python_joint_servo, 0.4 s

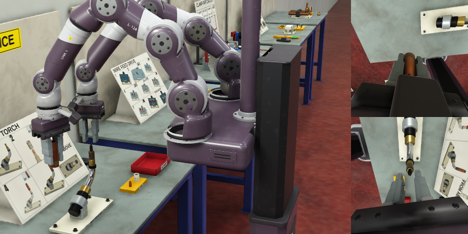R joints -30 42 10 88 0 40 110, 455 36 1047, 0 -1 -100, 98 18 -1, 24. L joints 16 22 21 102 0 35 -33, 424 292 1082, 0 0 -100, -30 -95 0, 25. Torso joints 846. Base. Camera -404 1474 1668, 34 -88 -32, -93 -36 -1
right.servo_j([-0.519, 0.732, 0.182, 1.528, -0.006, 0.704, 1.916])
right.gripper.move(0.024)
left.servo_j([0.276, 0.379, 0.373, 1.782, 0.002, 0.604, -0.584])
left.gripper.move(0.025)
torso.move(0.846)
base.move(0.000, 0.000, 0.000)

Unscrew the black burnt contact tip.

right.servo_j([-0.518, 0.748, 0.194, 1.520, -0.007, 0.685, 2.213])
left.servo_j([0.276, 0.378, 0.372, 1.782, 0.002, 0.605, -0.584])
left.gripper.move(0.000)
